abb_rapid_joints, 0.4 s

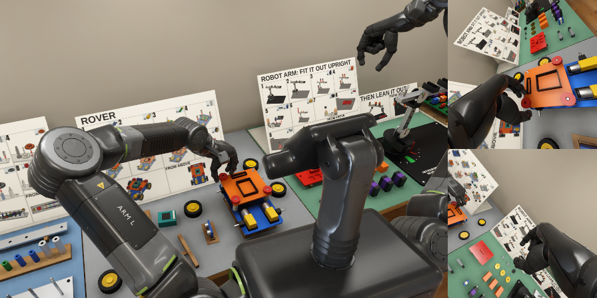R joints 141 56 -75 76 103 -105 4, 461 -350 410, 0 0 -100, 91 42 0, 17, tips 15 24 124, 15 69 126, 6 44 74, -10 40 66, -21 40 59. L joints 141 32 -129 110 123 -31 -5, 475 50 108, -1 1 -100, -46 89 1, 37, tips 15 -21 125, 23 -73 126, 6 -73 125, -10 -41 66, -21 -39 60. Torso joints 180. Base. Camera -156 249 758, 73 -23 -64, -30 -95 0
T_ROB_R: MoveAbsJ [140.6,56.3,-75.2,76.0,103.0,-104.9,4.0], vmax, fine, tool0;
T_ROB_R: g_MoveTo 17.3;
T_ROB_R: Set_thumb [15.4,24.2,124.1];
T_ROB_R: Set_index [15.4,69.4,125.7];
T_ROB_R: Set_middle [6.5,43.6,73.8];
T_ROB_R: Set_ring [-9.8,40.0,65.8];
T_ROB_R: Set_little [-20.9,39.6,59.4];
T_ROB_L: MoveAbsJ [141.1,32.1,-129.2,109.9,123.1,-31.2,-5.1], vmax, fine, tool0;
T_ROB_L: g_MoveTo 37.0;
T_ROB_L: Set_thumb [15.0,-20.7,124.8];
T_ROB_L: Set_index [23.2,-72.7,125.7];
T_ROB_L: Set_middle [6.1,-72.7,125.5];
T_ROB_L: Set_ring [-10.0,-40.6,65.6];
T_ROB_L: Set_little [-21.0,-38.9,59.8];
Set_torso [180.0];
Set_base [0.0,0.0,0.0];

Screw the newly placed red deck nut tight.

T_ROB_R: MoveAbsJ [140.5,56.2,-75.3,76.0,103.0,-104.8,4.0], vmax, fine, tool0;
T_ROB_R: g_MoveTo 17.9;
T_ROB_R: Set_thumb [15.8,23.8,124.7];
T_ROB_R: Set_index [15.3,68.4,125.4];
T_ROB_R: Set_middle [6.5,43.7,73.8];
T_ROB_R: Set_ring [-9.9,40.1,65.8];
T_ROB_R: Set_little [-21.0,39.2,60.0];
T_ROB_L: MoveAbsJ [158.2,15.0,-148.3,117.0,109.0,-14.6,42.4], vmax, fine, tool0;
T_ROB_L: Set_thumb [15.2,-20.7,124.8];
T_ROB_L: Set_middle [6.1,-72.1,125.4];
T_ROB_L: Set_ring [-10.0,-40.6,65.1];
T_ROB_L: Set_little [-20.8,-38.8,59.9];
Set_base [0.0,0.1,0.0];
